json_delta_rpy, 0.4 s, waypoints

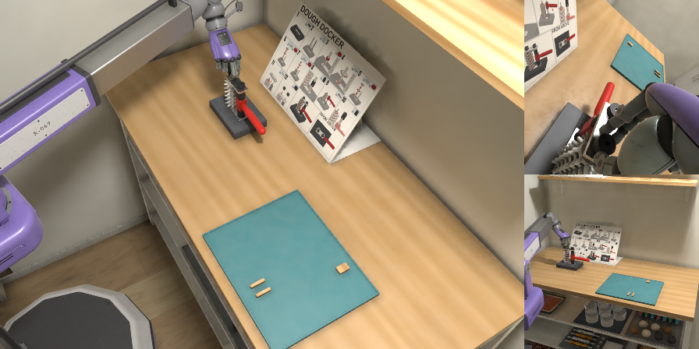R 823 -31 162, -1 0 -100, -33 -94 0, 17, tips 15 31 122, 24 64 123, 6 63 123, -8 29 64, -17 31 56. Base. Camera 27 -942 1172, 45 44 -78, 70 -71 0

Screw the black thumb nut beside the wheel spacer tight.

{"arm": {"position": {"x": 0.1, "y": 0.0, "z": 0.0}, "rotation": {"roll": 0.0, "pitch": 0.5, "yaw": -4.7}, "grip": 0.03, "thumb": {"thumb_x": 2.5, "thumb_y": 12.1, "thumb_z": -3.5}, "index": {"index_x": -1.1, "index_y": -5.7, "index_z": -1.1}, "middle": {"middle_x": -0.6, "middle_y": -5.5, "middle_z": -2.1}, "ring": {"ring_x": -0.2, "ring_y": -0.3, "ring_z": -0.5}, "little": {"little_x": 0.4, "little_y": 0.0, "little_z": 0.7}}, "base": {"forward": 0.2, "left": 0.0, "turn_left": 0.0}}
